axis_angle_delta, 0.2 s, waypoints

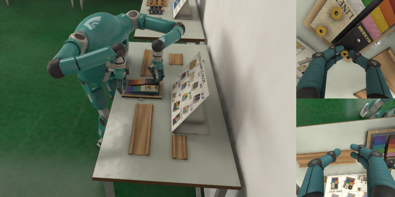R 434 -246 997, 0 1 -100, -57 82 0, 23, tips 0 -21 145, 12 19 146, -12 20 147. L 438 50 909, 0 0 -100, -99 14 0, 9, tips 0 14 144, 12 -12 146, -12 -12 146. Base. Camera 1231 -955 1813, -50 58 -64, 75 66 1

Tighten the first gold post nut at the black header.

right position: 0.0 0.0 0.0; gripper: 2.4; thumb: 0.0 0.0 0.0; index: 0.0 0.1 0.0; middle: 0.0 0.0 0.0
left position: 0.0 0.1 0.1; rotation: 0.00 0.00 -1.00 25.5; gripper: 0.0; thumb: 0.0 -0.7 -0.3; index: 0.0 0.7 -0.3; middle: 0.0 0.6 -0.3
base: 0.0 0.0 0.0
